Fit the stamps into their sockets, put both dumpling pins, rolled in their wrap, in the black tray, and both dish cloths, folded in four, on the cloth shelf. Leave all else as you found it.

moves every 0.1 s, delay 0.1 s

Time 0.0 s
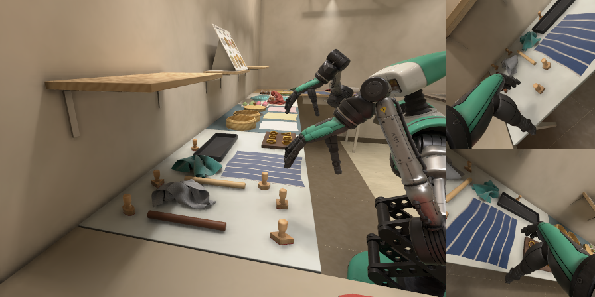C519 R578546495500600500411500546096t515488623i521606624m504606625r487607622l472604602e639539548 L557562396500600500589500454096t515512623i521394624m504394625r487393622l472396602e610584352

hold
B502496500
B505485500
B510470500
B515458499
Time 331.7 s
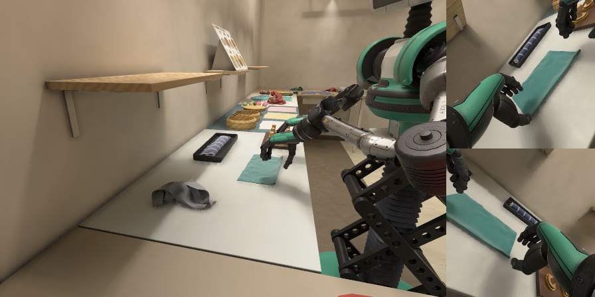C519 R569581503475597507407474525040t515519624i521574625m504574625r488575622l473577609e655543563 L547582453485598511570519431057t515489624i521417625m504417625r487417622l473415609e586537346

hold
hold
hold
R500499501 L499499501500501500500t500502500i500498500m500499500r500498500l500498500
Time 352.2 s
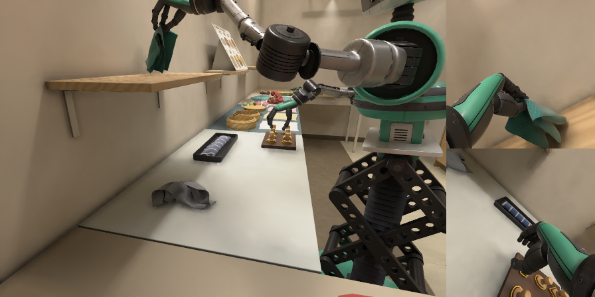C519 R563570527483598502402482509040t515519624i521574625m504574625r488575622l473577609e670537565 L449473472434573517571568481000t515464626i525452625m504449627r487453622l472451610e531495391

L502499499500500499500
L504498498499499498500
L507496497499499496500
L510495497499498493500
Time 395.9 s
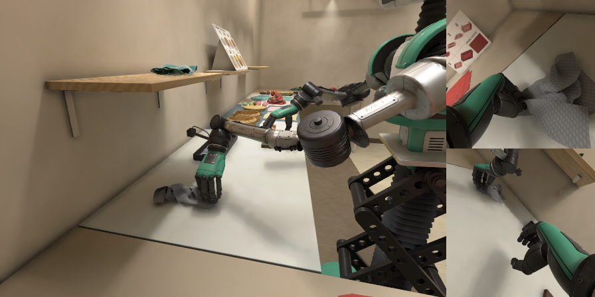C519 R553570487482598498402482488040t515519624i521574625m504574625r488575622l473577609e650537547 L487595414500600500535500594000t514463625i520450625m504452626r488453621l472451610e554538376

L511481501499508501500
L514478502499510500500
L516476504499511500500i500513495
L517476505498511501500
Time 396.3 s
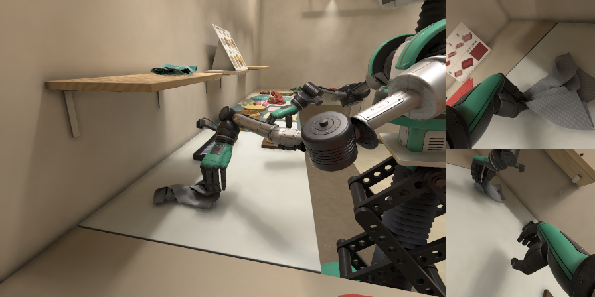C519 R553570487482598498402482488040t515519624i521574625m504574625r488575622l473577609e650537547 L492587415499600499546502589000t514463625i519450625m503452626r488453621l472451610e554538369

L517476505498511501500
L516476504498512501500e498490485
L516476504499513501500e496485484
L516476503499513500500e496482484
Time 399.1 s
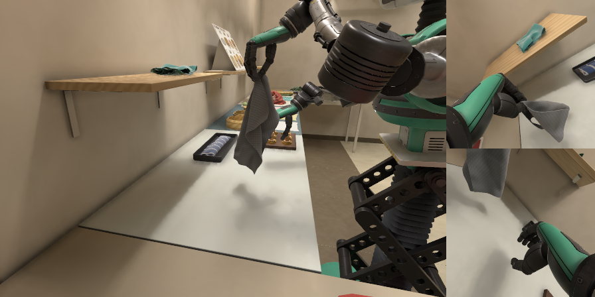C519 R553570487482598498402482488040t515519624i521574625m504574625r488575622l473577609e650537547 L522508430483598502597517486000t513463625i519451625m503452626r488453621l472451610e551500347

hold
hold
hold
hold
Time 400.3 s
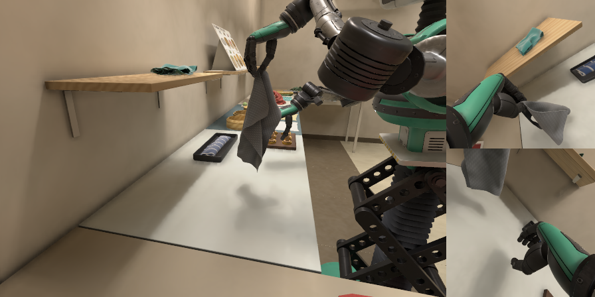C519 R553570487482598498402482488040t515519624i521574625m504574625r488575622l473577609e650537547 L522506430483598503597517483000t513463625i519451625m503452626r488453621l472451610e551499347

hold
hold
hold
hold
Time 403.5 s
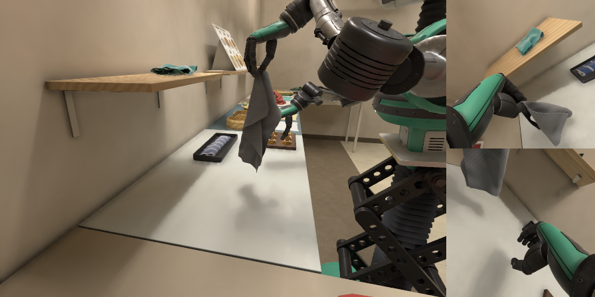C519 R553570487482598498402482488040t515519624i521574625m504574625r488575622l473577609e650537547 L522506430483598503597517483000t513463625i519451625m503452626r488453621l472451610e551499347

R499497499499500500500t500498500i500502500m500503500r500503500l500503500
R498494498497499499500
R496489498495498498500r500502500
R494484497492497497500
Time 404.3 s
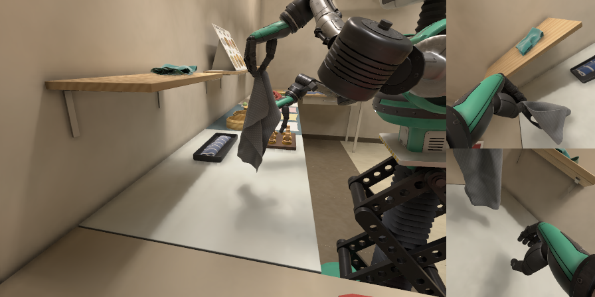C519 R549560484489597480402486485044t515518624i521576625m504577625r488577622l473579609e645535547 L522506430483598503597517483000t513463625i519451625m503452626r488453621l472451610e551499347

R490472491486495495500
R490473491485495495500
R489473491485496495500
R488474490486496495500
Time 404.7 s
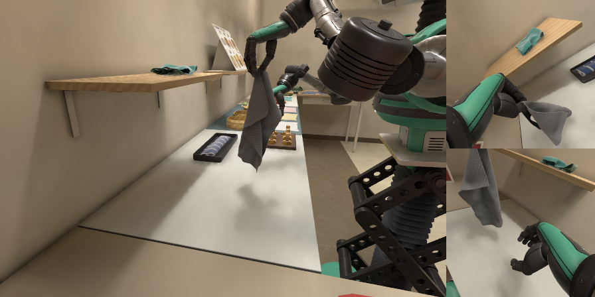C519 R545548479499591459403490480044t515517624i521576625m504577625r488577622l473579609e638534546 L522506430483598503597517483000t513463625i519451625m503452626r488453621l472451610e551499347

R487475487487496495500
R487477484487496494500
R487478484487496494500
R487479484487496494500
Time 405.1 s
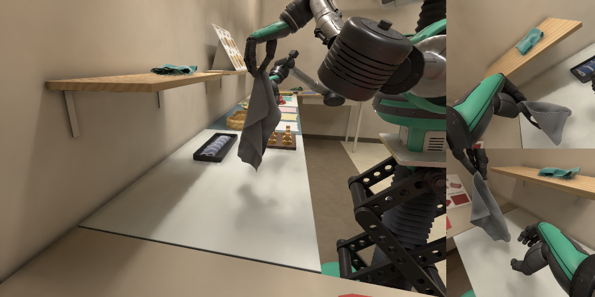C519 R540536473510581442403494475044t515517624i521576625m504577625r488577622l472579609e628535542 L522506430483598503597517483000t513463625i519451625m503452626r488453621l472451610e551499347

R487479483487497494500
R487480482487497494500
R487481482488496495500
R488482482488497495500
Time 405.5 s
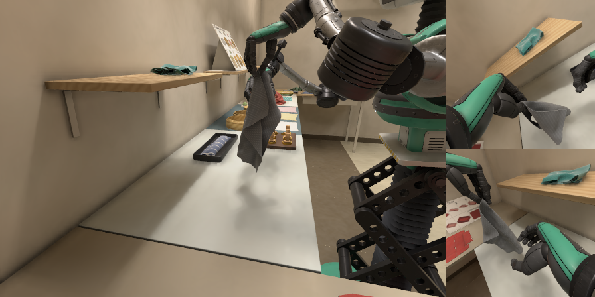C519 R535527465521567428404498470044t515517624i521576625m504577625r488577622l472579609e618535535 L522506430483598502597517483000t513463625i519451625m503452626r488453621l472451610e551499347

R491485484490498495500
R493487488492498496500
R495490493494498498500
R497494496496499499500
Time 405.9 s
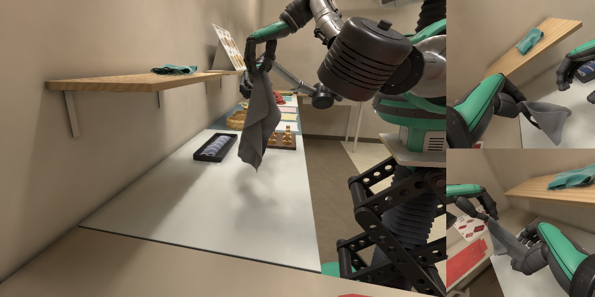C519 R530519458529553420406500466044t515517624i521576625m504577625r488577622l473579609e610535529 L522506430483598503597517483000t513463625i519451625m503452626r488453621l472451610e551499347

hold
R500499500
hold
hold
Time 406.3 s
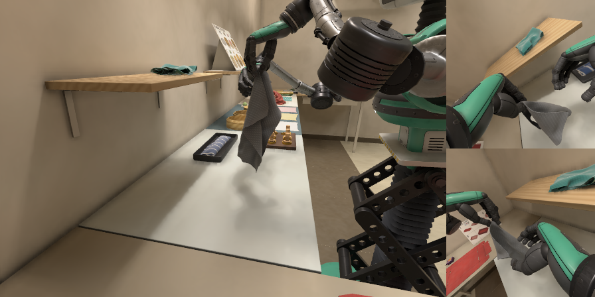C519 R530518457530550419406500465044t515517624i521576625m504577625r488577622l473579609e609535528 L522506430483598503597517483000t513463625i519451625m503452626r488453621l472451610e551499347

R500500500
hold
hold
R500499498
R501499497
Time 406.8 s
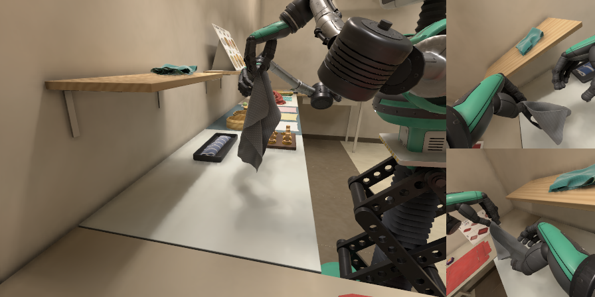C519 R530518457530550419406500465044t515517624i521576625m504577625r488577622l473579609e609535528 L522506430483598503597517483000t513463625i519451625m503452626r488453621l472451610e551499347

R502500495
R502501493
R502501491
R503501489
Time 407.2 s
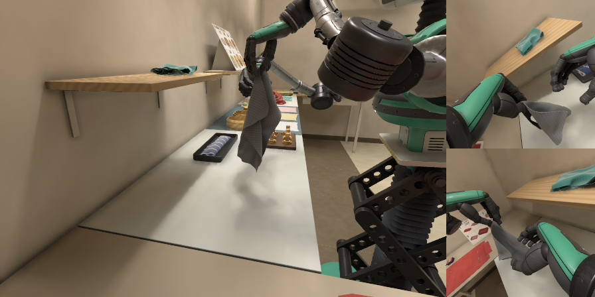C519 R530518455530550419406500465044t515517624i521576625m504577625r488577622l473579609e609535527 L522506430483598503597517483000t513463625i519451625m503452626r488453621l472451610e551499347

R504502487
R504503487
R504504489
R504504490e502501501
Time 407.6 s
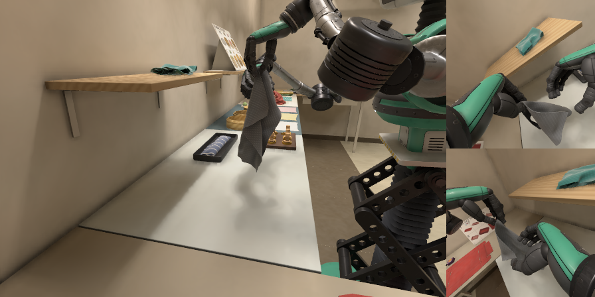C519 R531519450530550419406500465044t515517624i521576625m504577625r488577622l472579609e609536526 L522506430483598503597517483000t513463625i519451625m503452626r488453621l472451610e551499347

R504505490
R504506490
R504506489
R504505489
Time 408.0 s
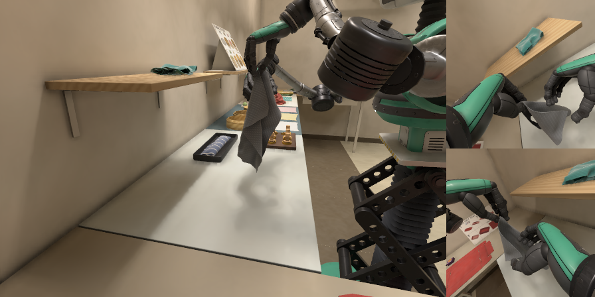C519 R533521445530550419406500465044t515517624i521576625m504577625r488577622l473579609e609537526 L522506430483598503597517483000t513463625i519451625m503452626r488453621l472451610e551499347

R503505490
R503504493
R502503496
R502501498
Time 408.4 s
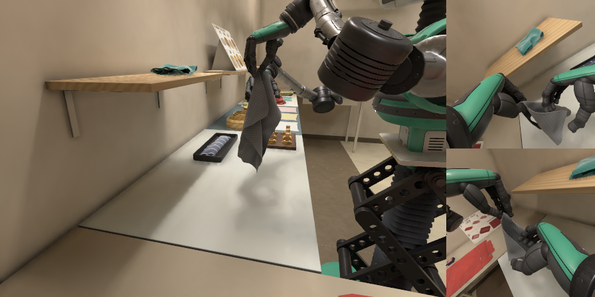C519 R535524441530550419406500465044t515517624i521576625m504577625r488577622l473579609e610539525 L522506430483598503597517483000t513463625i519451625m503452626r488453621l472451610e551499347

R501500499
hold
hold
hold
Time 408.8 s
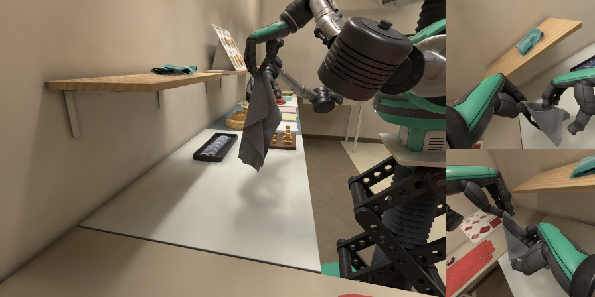C519 R535524440530550419406500465044t515517624i521576625m504577625r488577622l473579609e610539525 L522506430483598503597517483000t513463625i519451625m503452626r488453621l472451610e551499347

hold
hold
hold
hold
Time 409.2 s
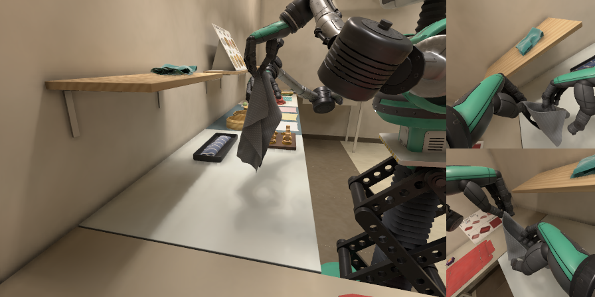C519 R535524440530550419406500465044t515517624i521576625m504577625r488577622l473579609e610539525 L522506430483598503597517483000t513463625i519451625m503452626r488453621l472451610e551499347

hold
Rt500503500i500498500m500498500r500497500l500496500
Rt500505500i500495500m500496500r500495500l500494500
Rm500496500r500495500l500493500
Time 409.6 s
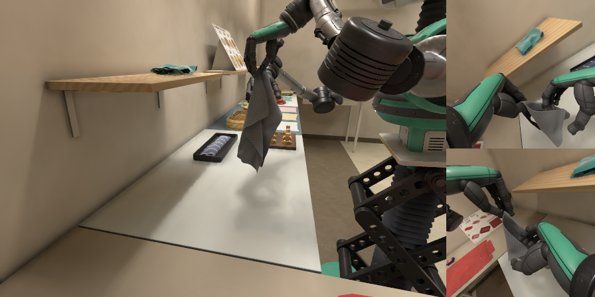C519 R535524440530550419406500465043t515518624i521576625m504577625r488577622l472579609e610539525 L522506430483598503597517483000t513463625i519451625m503452626r488453621l472451610e551499347

R500500500i500496500m500496500r500495500l500494500
Rt500503500i500496500m500496500r500495500l500494500
Ri500496500m500496500r500495500l500495500
Rt500503500i500496500m500496500r500495500l500495500
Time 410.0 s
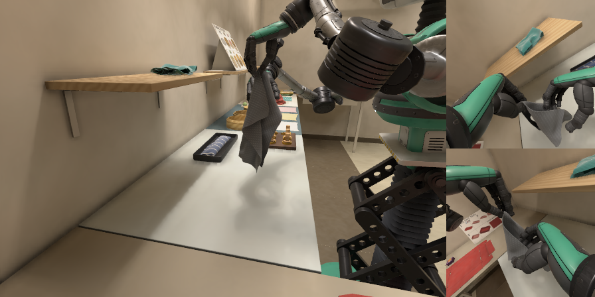C519 R535524440530550419406500465033t515522624i521570625m504571625r488570622l472570609e610539525 L522506430483598503597517483000t513463625i519451625m503452626r488453621l472451610e551499347

Rt500503500i500496500m500496500r500495500l500495500
Ri500496500m500496500r500495500l500495500
Rt500503500i500496500m500496500r500495500l500496500
Rt499503500i500496500m500496500r500495500l500496500
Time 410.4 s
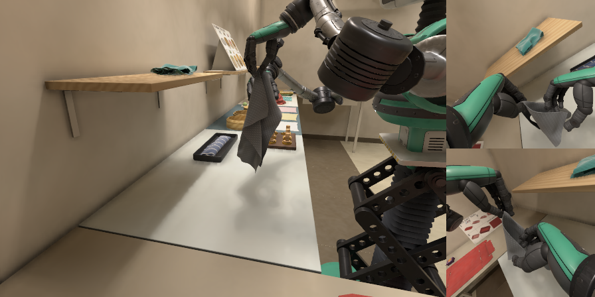C519 R535524440530550419406500465025t515526624i521565625m504566625r488564622l472564609e610539525 L522506430483598503597517483000t513463625i519451625m503452626r488453621l472451610e551499347

Rt499503500i500496500m500496500r500495500l500496500
Rt500504500i500496500m500496500r500495500l500496500
Rt500504500i500495500m500496500r500495500l500496500
Rt500504500i500495500m500496500r500495500l500496500
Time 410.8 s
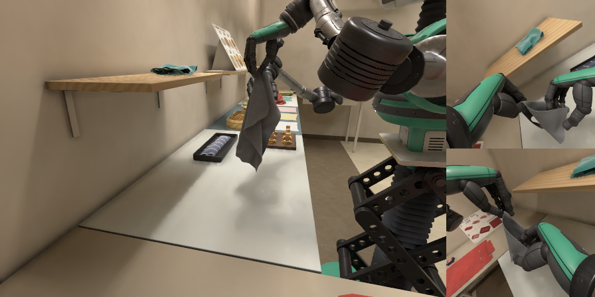C519 R535524440530550419406500465017t515529624i521560625m504562625r488558622l472559609e610539525 L522506430483598503597517483000t513463625i519451625m503452626r488453621l472451610e551499347

Rt500504500i500495500m500496500r500495500l500496500
Rt500504500i500495500m500496500l500496500
Rt500504500i500495500m500496500
Rt500504500i500496500m500495500
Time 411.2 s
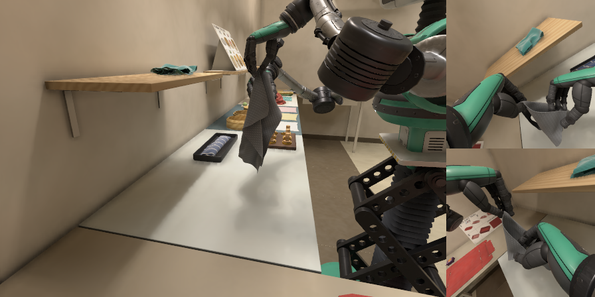C519 R535524440530550419406500465007t515534624i521555626m504557625r488552622l472554609e610539525 L522506430483598503597517483000t513463625i519451625m503452626r488453621l472451610e551499347

Rt500504500m500495500
Rt500504500i500495499m500495500r500496500l500496500
R500500500t500505500m500495500
R499500500t500505500m500495500
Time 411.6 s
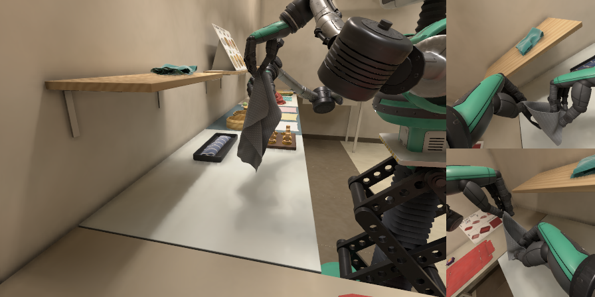C519 R535524440530550419406500465000t515537624i521552626m504551625r488551622l472552609e610539525 L522506430483598503597517483000t513463625i519451625m503452626r488453621l472451610e551499347

Rt500507500
R499500499t500507498i500494498m500498499
Rt501516494i499490496m501496497
R499500500t502523490i498486494m501494496
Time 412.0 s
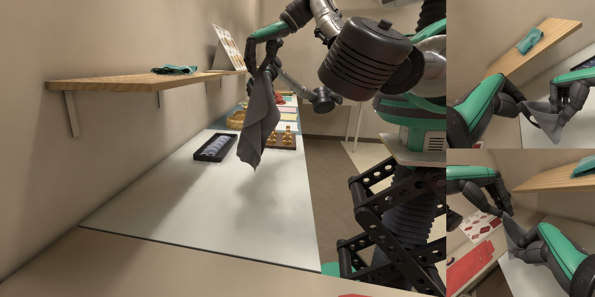C519 R534524440530550419406500465000t515538626i521551626m504548626r488547622l472549609e609539525 L522506430483598503597517483000t513463625i519451625m503452626r488453621l472451610e551499347

Rt503524490i498486494
hold
Rt503523491
hold
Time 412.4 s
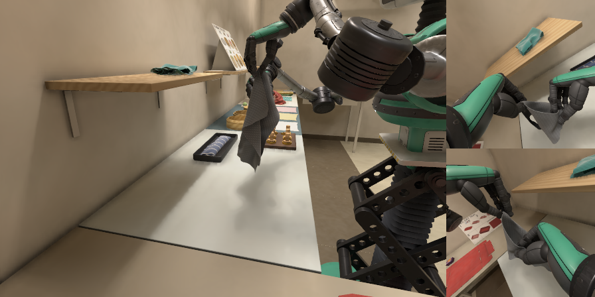C519 R534524440530550419406500465000t515540625i520551626m504548625r488547622l472549609e609539525 L522506430483598503597517483000t513463625i519451625m503452626r488453621l472451610e551499347

hold
hold
hold
hold
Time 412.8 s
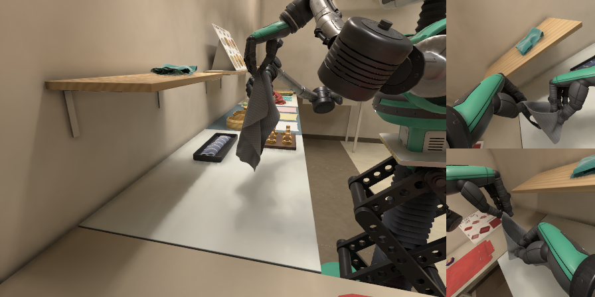C519 R534524440530550419406500465000t515540625i520551626m504548625r488547622l472549609e609539525 L522506430483598503597517483000t513463625i519451625m503452626r488453621l472451610e551499347

hold
hold
R500499501 L501500500
R500497502501501500500 L501501499501501500500
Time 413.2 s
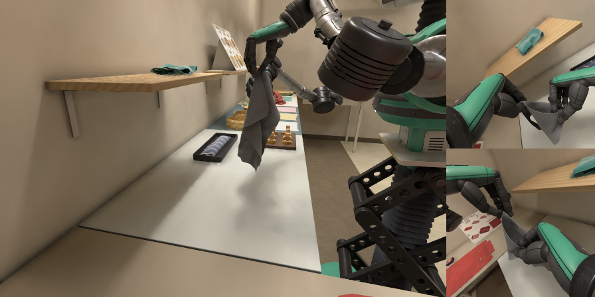C519 R534524440530550419406500465000t515540625i520551626m504548625r488547622l472549609e609539525 L522506430483598503597517483000t513463625i519451625m503452626r488453621l472451610e551499347

R500493504502503501500 L500501498503502499500
R500489506503504502500 L500501497504502499500
R500486509505504503500 L500502496505503499500
R501484511506505503500 L500503496506503499500
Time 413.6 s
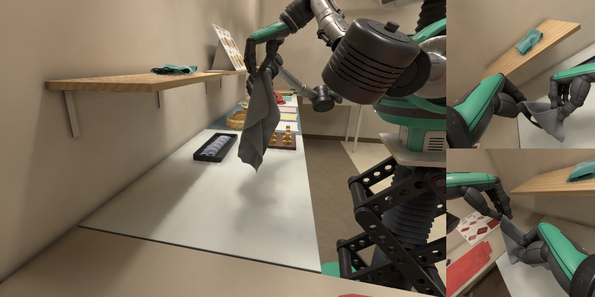C519 R534522442526553419405499469000t515540625i520550626m504548625r488547622l472549609e610537526 L522507430484598506597517482000t513463625i519451625m503452626r488453621l472451610e552500345

R500482512506506503500 L500502496506503499500
R499481511506507504500 L500502496506504498500
R498481510507507504500 L499502496507504498500e512501483
R497481508508508504500 L499501497507503499500
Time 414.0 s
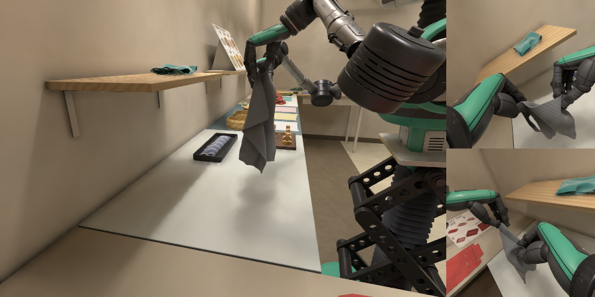C519 R533515447516561422403497477000t514540625i520550626m504548625r488547622l472549609e610532530 L522508429486598516596517478000t513463625i519451625m503452626r488453621l472451610e556502338

R495480506508508504500 L500501497507502499500
R495481505507508503500 L500501498506502498500
R496484505506507502500 L499501499505502498500
R497488505505506502500 L499501499504502499500
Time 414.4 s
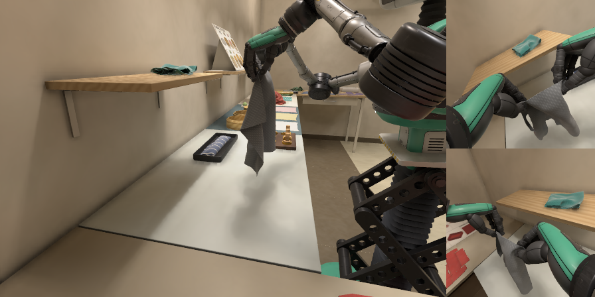C519 R531507450504570429401493488000t515540625i520550626m504547625r488547622l472549609e607524533 L522508428489596526596517476000t513463625i519451625m503452626r488453621l472451610e561503332

R498491504503504502500 L500501499503502500500
R500494503502502501500 L501500500502501500500
hold
hold
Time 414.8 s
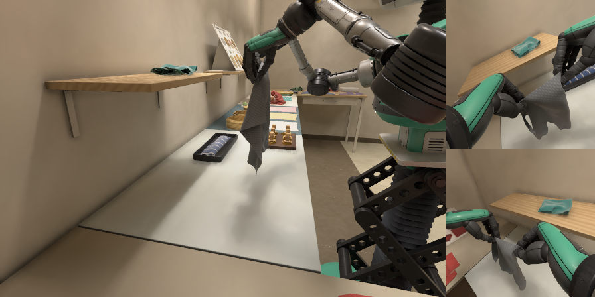C519 R530503452498574433401492494000t515540625i520550626m504547625r488547622l472549609e606520533 L522509428491595531595518475000t513463625i519451625m503452626r488453621l472451610e563504329

hold
R500499500501501500500 L500499498
R500498500502501500500 L499498496501500500500t503485494i501506497m501500498r499494501l499495501
R499496499504502501500 L499497492502501499500t502503499i502489502m500485501r499486501l498483502
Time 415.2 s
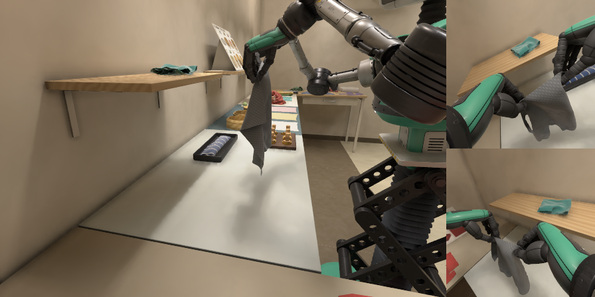C519 R530503453497574433400492495000t515540625i520550626m504547625r488547622l472549609e606520533 L522509428491595531595517475000t513463625i519451625m503452626r488453621l472451610e563504329

R499495499506504501500 L498498489503501499500t502518500i502475501m500475501r499474502l499476501
R499496499508504500500 L497504486505502498500t501521500i501473501m501478501r500475500l501476499
R499497499509504500500 L496509484507504496500i500480499m501487499r501484499
R500497498510505500500 L496513482509505496500t500508500i500490498m501491499r501492498l502492498
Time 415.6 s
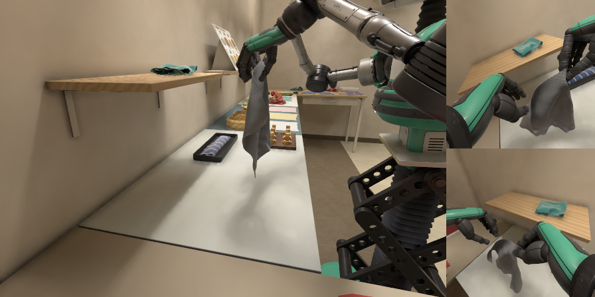C519 R529502453494580440400491499000t515540625i520550626m504547625r488547622l472549609e604516532 L521509424493593536595517474030t515476625i521432627m503431626r486430623l471428611e569503324

R500497498510505500500 L496514482509505496500
R500497499510505501500 L496514482509505496500m500496500
R500498500510505501500 L495514482509505496500l500499500
R500498499509504500500 L495516483509505495500
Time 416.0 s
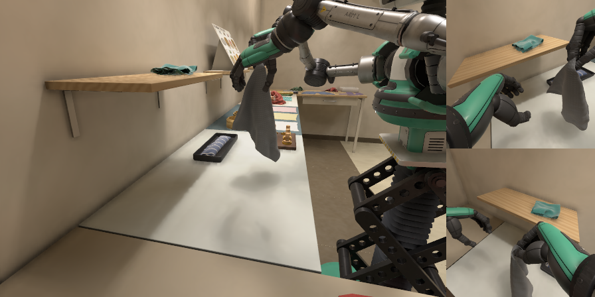C519 R528501453489588453401490505000t515540625i520551626m504547625r488547622l472549609e601510531 L520515416502588548594515469047t515484624i521422625m504422625r487422621l473420609e583500314

R500498499509504499500e495483495 L495518484509505495500
R500498499509504499500 L495519486509505495500
R500499499508504500500 L496519488508505495500
R500500499507504500500 L497520491508504495500
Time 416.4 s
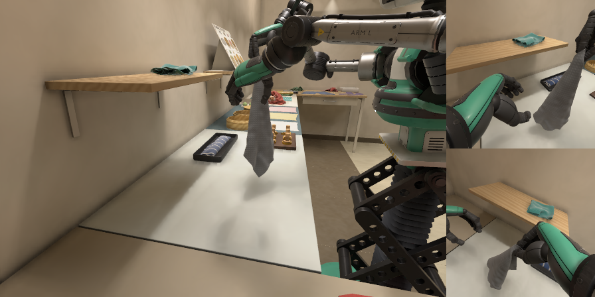C519 R528500453487593466401490509000t515540625i520551626m504547625r488547622l472549609e599503528 L518522410512580559592513463047t515484625i521422625m504422625r487422621l473420609e592496310

R501498499507504499500 L497520493508504495500
R501498499507504499500 L497521492507504495500
R500499498506503499500 L497520492507504495500
R500500498505502499500 L498517493506504495500
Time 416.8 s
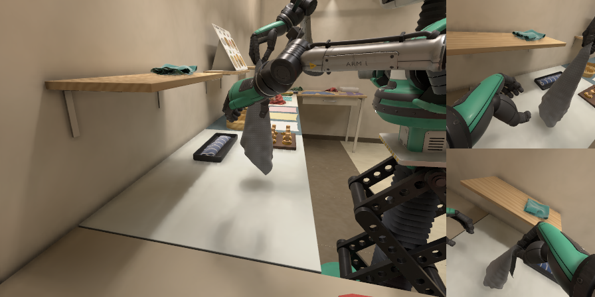C519 R528500453486596477402489514000t514540625i520551626m504547625r488547622l472549609e597498525 L517531406522572566591511459047t515484625i521422625m504422625r487422621l473420609e593497310

R500500499505502499500 L498512494505503496500
R500499500503502500500 L499507496503502498500
R501499500502501500500 L499504498502501499500
L500502499
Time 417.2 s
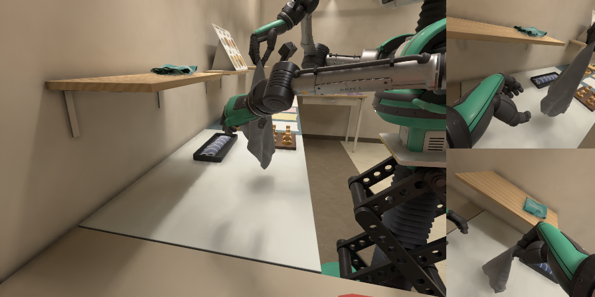C519 R528500452487598484402490517000t514540625i520550626m504547625r488547622l472549609e595496523 L516536404529565571589509456047t515484625i521422625m504422625r487422621l473420609e592498310

hold
hold
hold
hold
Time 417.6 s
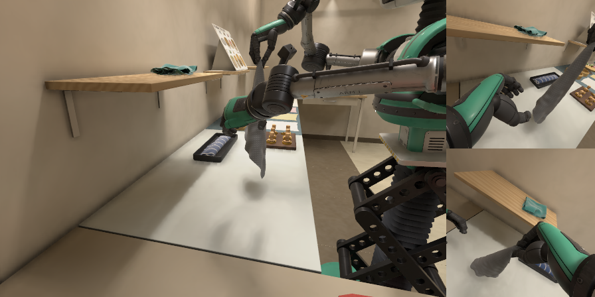C519 R529500452487598485402490517000t515540625i520550626m504547625r488547622l472549609e595495523 L516537403529564571589509455047t515484625i521422625m504422625r487422621l473420609e592498310

hold
hold
hold
hold
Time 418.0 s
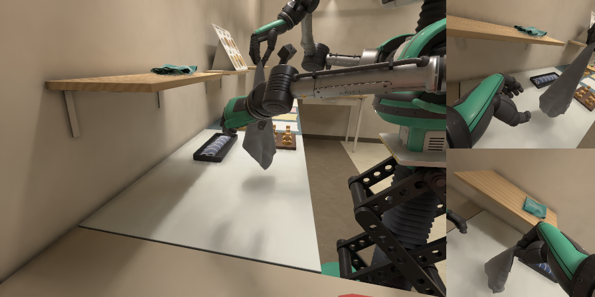C519 R529500452487598485402490517000t514540625i520550626m504547625r488547622l472549609e595495523 L516537403529564571589509455047t515484625i521422625m504422625r487422621l473420609e592498310

hold
hold
hold
hold
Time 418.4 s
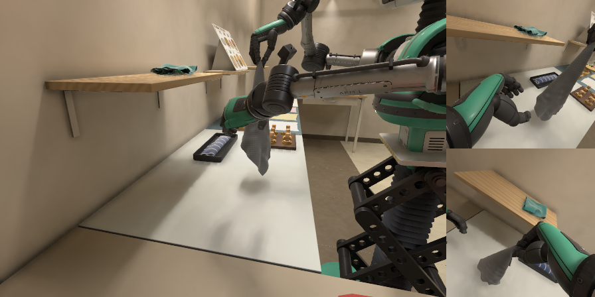C519 R529500452487598485402490517000t514540625i520550626m504547625r488547622l472549609e595495523 L516537403529564571589509455047t515484625i521422625m504422626r487422621l473420609e592498310

hold
hold
hold
hold
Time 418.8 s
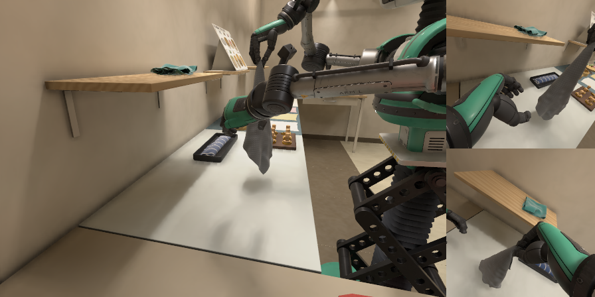C519 R529500452487598485402490517000t514540625i520550626m504547625r488547622l472549609e595495523 L516537403529564571589509455047t515484625i521422625m504422625r487422621l473420609e592498310

hold
hold
hold
hold
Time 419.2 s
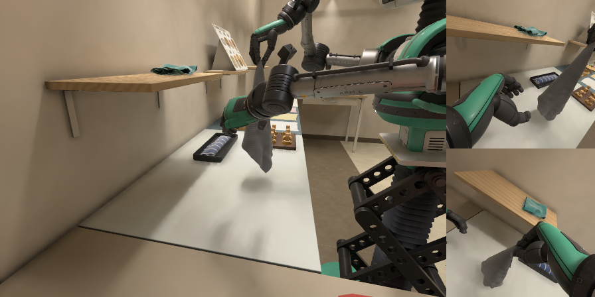C519 R529500452487598485402490517000t514540625i520550626m504547625r488547622l472549609e595495523 L516537403529564571589509455047t515484625i521422625m504422625r487422621l473420609e592498310

hold
hold
hold
hold
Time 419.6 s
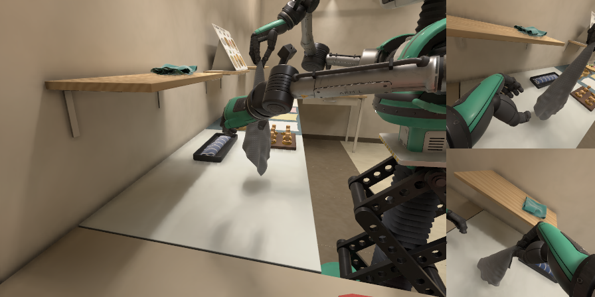C519 R529500452487598485402490517000t514540625i520550626m504547625r488547622l472549609e595495523 L516537403529564571589509455047t515484625i521422625m504422626r487422621l473420609e592498310

hold
hold
hold
hold
